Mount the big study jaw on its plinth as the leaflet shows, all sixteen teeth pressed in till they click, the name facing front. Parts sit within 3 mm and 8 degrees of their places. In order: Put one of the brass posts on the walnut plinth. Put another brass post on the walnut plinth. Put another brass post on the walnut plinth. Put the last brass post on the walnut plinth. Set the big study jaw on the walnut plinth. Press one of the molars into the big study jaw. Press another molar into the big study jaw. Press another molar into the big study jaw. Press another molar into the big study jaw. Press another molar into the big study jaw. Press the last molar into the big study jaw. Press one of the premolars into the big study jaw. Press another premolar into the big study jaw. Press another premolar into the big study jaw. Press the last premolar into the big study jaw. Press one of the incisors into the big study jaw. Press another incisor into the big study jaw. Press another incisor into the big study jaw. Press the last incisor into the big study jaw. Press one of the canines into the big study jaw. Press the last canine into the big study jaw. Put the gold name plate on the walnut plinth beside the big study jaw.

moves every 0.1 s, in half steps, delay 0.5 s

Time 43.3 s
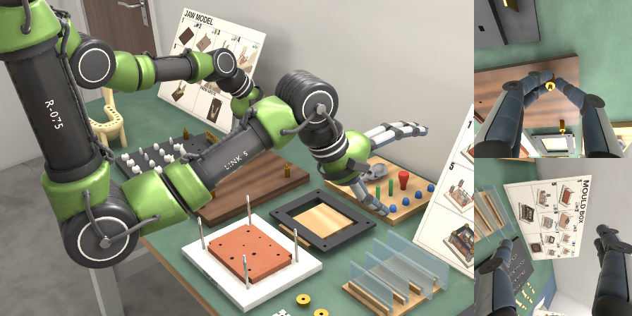C530 R551638469580549534541413527126t500425646i512574647m488574647e437621423 L489690598499600494594503533003t500510646i512491647m488489646e410605544

L497500497
L497494497
L497488497
L499484499
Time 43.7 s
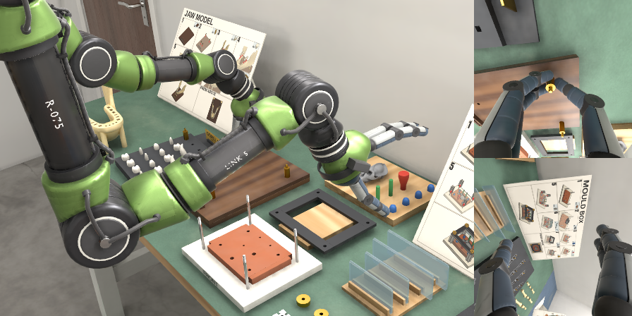C530 R551638469580549534541413527126t500425646i512574647m488574647e437621423 L489691598499600494594503533002t500510645i512492646m488489646e410605545

L499482499t500497499i500501499m500503499
L499482499
hold
hold
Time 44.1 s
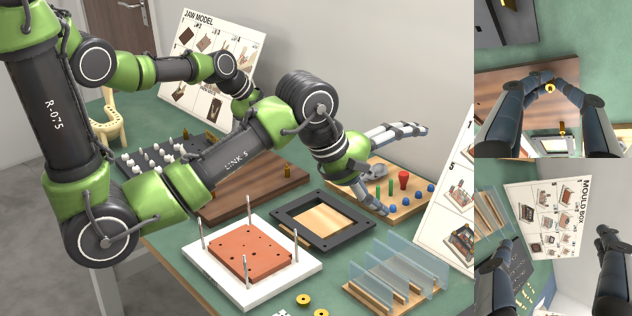C530 R551639469580549534541413527126t500425646i512574647m488574647e437621423 L489691598499600494594503533002t500510645i512492646m488489646e410605545

hold
hold
hold
hold
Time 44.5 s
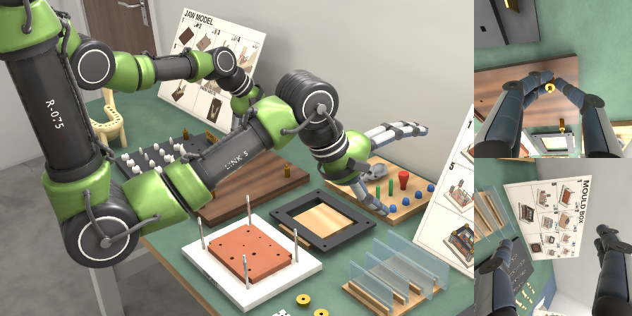C530 R551638469580549534541413527126t500425646i512574647m488574647e437621423 L489689598499600494594503533003t500510645i512491646m488489646e409606544

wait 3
L500502500501500499500
L499504501504500496500
L500508500506500494500
L499508499506500494500
L499508499
L497508497
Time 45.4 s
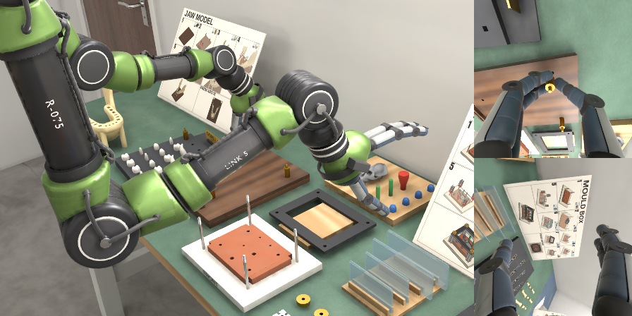C530 R551638469580549534541413527126t500425646i512574647m488574647e437621423 L489688598499600494594503533003t500510645i512491646m488489646e409606544

L497508500
L497506500
L497506500
L499506499
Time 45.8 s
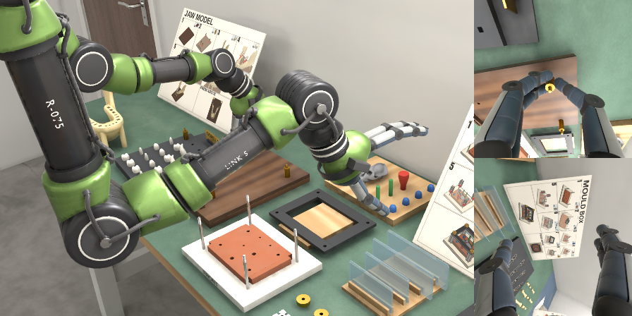C530 R551638469580549534541413527126t500425646i512574647m488574647e437621423 L489689598501600497594500533003t500510645i512491646m488489646e408607543

L499506499
L499506499
L499506499
L499506499
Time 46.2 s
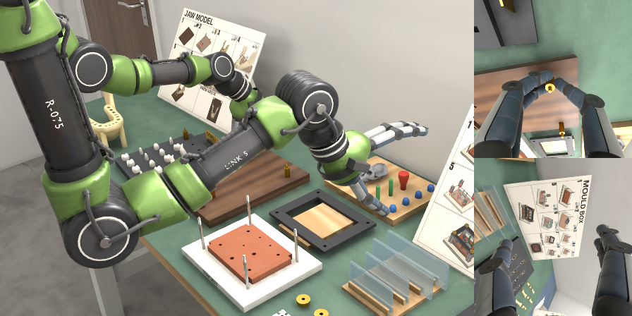C530 R551638469580549534541413527126t500425646i512574647m488574647e437621423 L489691598502600498594499533003t500510645i512491646m488489646e408606543

hold
hold
hold
Lt500498499i500501500m500503499
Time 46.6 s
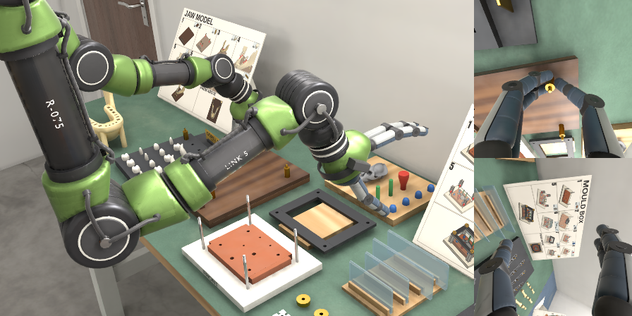C530 R551638469580549534541413527126t500425646i512574647m488574647e437621423 L489692598502600498594499533003t500510645i512491646m488489646e408606543

Lt500499500i500501500m500501500
Lt500501500i500499500m500499500
Lt500502500i500498500m500498500
Lt500504500i500496500m500496500
L499500499t500505500i500495500m500495500
Lt500508500i500490500m500492500
Li500493500m500494500
Lm500498500
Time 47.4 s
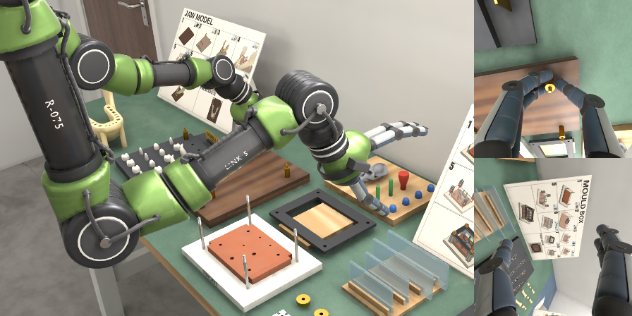C530 R551638469580549534541413527126t500425646i512574647m488574647e437621423 L489693598502600498594499533005t500511646i512491646m488487646e409605544

hold
hold
hold
hold
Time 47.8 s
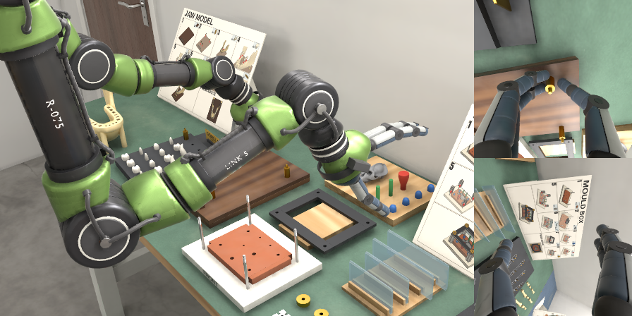C530 R551638469580549534541413527126t500425646i512574647m488574647e437621423 L490693598502600497594499533017t500517646i512485646m488482646e409605544

L497496497
L497494497
L497482497
L497468500
L490454504
L478446512
L452444529501502501500
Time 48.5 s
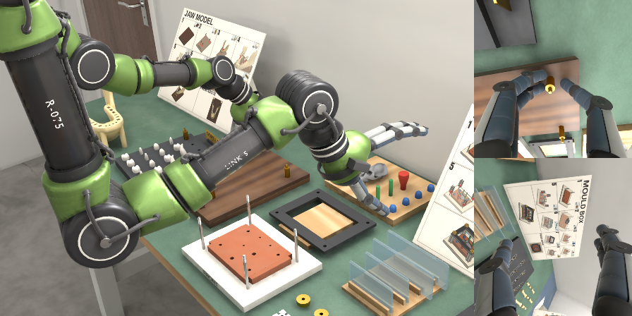C530 R551638469580549534541413527126t500425646i512574647m488574647e437621423 L489693598502600498594499533021t500520646i512482646m488481646e409605544

L427444546501504501500
L405450564501506501500
L392460574503506503500
L385474578503506503500
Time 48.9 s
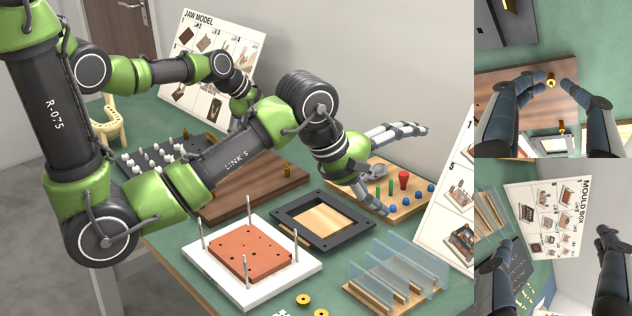C530 R551638469580549534541413527126t500425646i512574647m488574647e437621423 L488687599502600498594499533021t500520646i512482646m488481646e406608542

L385482581503508503500
L391492578
L401502574503506503500
L413512564503506503500
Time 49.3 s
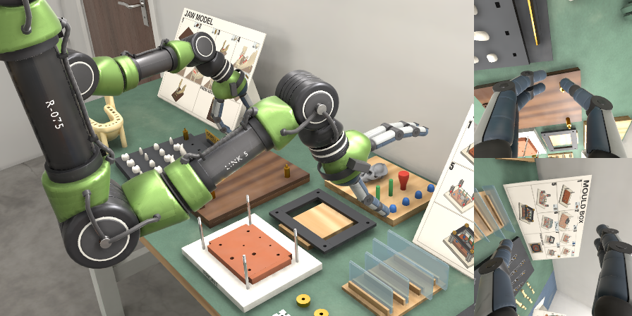C530 R551638469580549534541413527126t500425646i512574647m488574647e437621423 L474679608501600499595499530021t500520646i512482646m488481646e398611542

L424520552
L444526538
L461532526
L478528515
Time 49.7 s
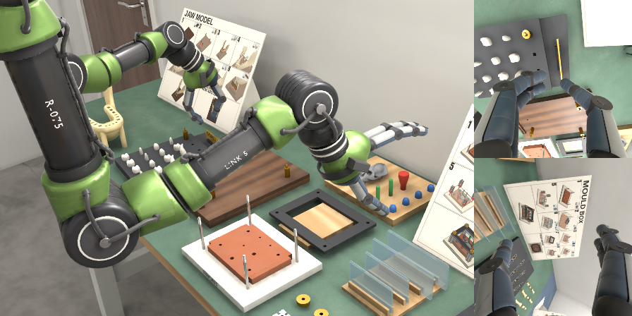C530 R551638469580549534541413527126t500425646i512574647m488574647e437621423 L456677622500600500596500527021t500520646i512482646m488481646e391611546

L490524504
L497514500
L497508497
hold
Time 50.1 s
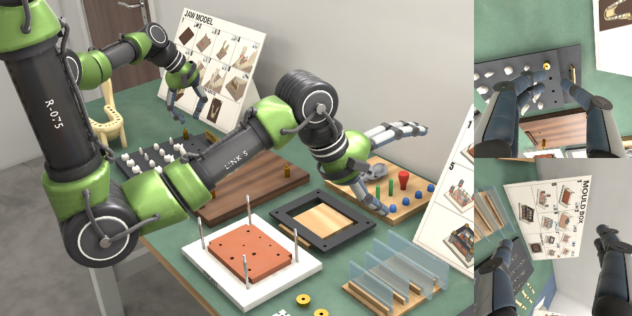C530 R551638470580549534541413527126t500425646i512574647m488574647e437621423 L446681629499600501597500525021t500520646i512482646m488481646e389610550

hold
L499498499
hold
hold
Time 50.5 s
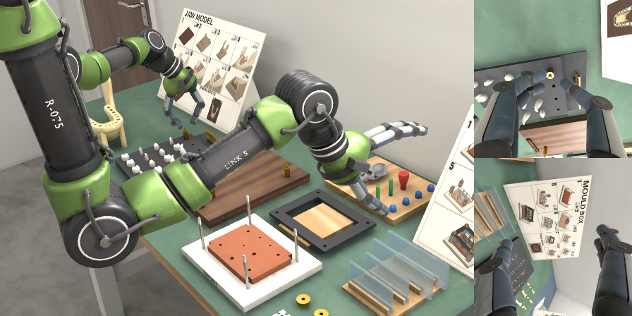C530 R551638470580549534541413527126t500425646i512574647m488574647e437621423 L445685630499600501597501525021t500520646i512482646m488481646e389610551

L499512496500502500500
L499524496
L497534494
L499532496
L497528497
L497520497
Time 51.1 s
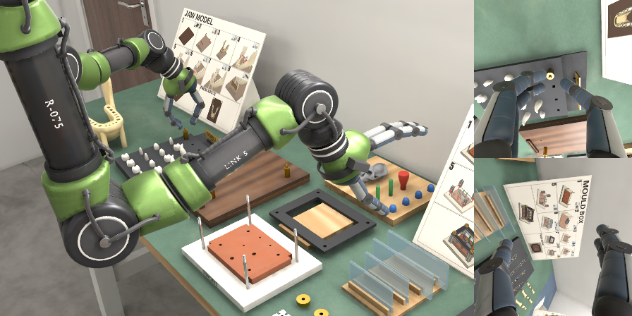C530 R551638470580549534541413527126t500425646i512574647m488574647e437621423 L445685630499600501597501525021t500520646i512482646m488481646e389610551

L499512499
L499504499
hold
hold
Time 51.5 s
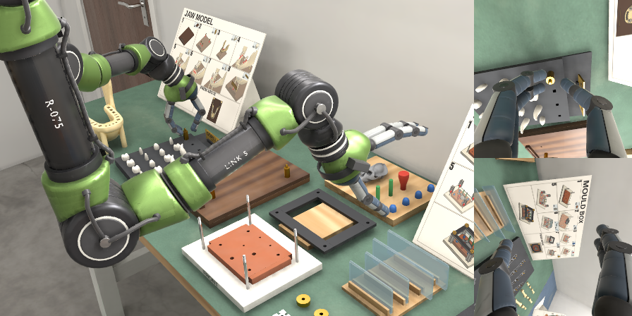C530 R551638470580549534541413527126t500425646i512574647m488574647e437621423 L444691630499600501597501524021t500520646i512482646m488481646e390609552

Lt500496500i500503501m500503501
Lt500495500i500504501m500504501
Lt500495500i500504500
Lt500495500i500506500m500506500
